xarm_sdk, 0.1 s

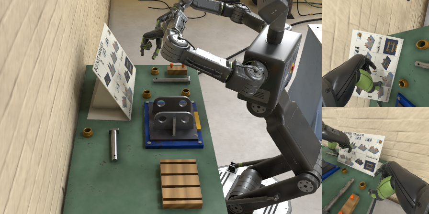R 596 -118 1018, -25 56 -79, 79 59 17, 30, tips 15 16 124, 15 78 125, 7 44 75, -10 40 66, -21 39 60. L 550 123 1041, 1 49 -87, -100 5 1, 27, tips 15 -18 125, 15 -76 125, 7 -44 75, -10 -40 66, -21 -39 60. Base. Camera -293 1626 2072, 36 -70 -61, -88 -48 3
right.set_servo_cartesian([596.1, -118.2, 1018.5, 168.0, -35.8, 134.0])
right.set_gripper_position(265)
right.move_thumb(14.9, 16.1, 124.4)
right.move_index(15.1, 78.3, 125.3)
right.move_middle(6.6, 43.7, 74.7)
right.move_ring(-9.8, 40.5, 66.1)
right.move_little(-21.2, 39.4, 60.0)
left.set_servo_cartesian([549.9, 122.5, 1041.1, 179.0, 29.4, -93.2])
left.set_gripper_position(236)
left.move_thumb(15.0, -18.3, 124.5)
left.move_index(14.7, -76.2, 125.3)
left.move_middle(6.5, -43.8, 74.5)
left.move_ring(-9.8, -40.1, 66.2)
left.move_little(-21.5, -38.7, 59.8)
base.move(0.0, 0.0, 0.0)

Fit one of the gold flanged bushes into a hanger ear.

right.set_servo_cartesian([595.8, -116.9, 1018.7, 168.0, -35.7, 133.9])
right.set_gripper_position(322)
right.move_thumb(15.0, 11.3, 124.3)
right.move_index(15.1, 81.9, 125.1)
right.move_middle(6.6, 43.7, 74.8)
right.move_ring(-9.8, 40.7, 65.8)
right.move_little(-21.0, 39.4, 60.0)
left.set_servo_cartesian([532.8, 171.2, 1043.1, 178.4, 27.8, -97.9])
left.set_gripper_position(285)
left.move_thumb(15.0, -14.6, 124.4)
left.move_index(14.5, -79.6, 125.2)
left.move_middle(6.5, -43.4, 74.2)
left.move_ring(-9.8, -40.1, 65.9)
left.move_little(-21.3, -38.6, 59.9)
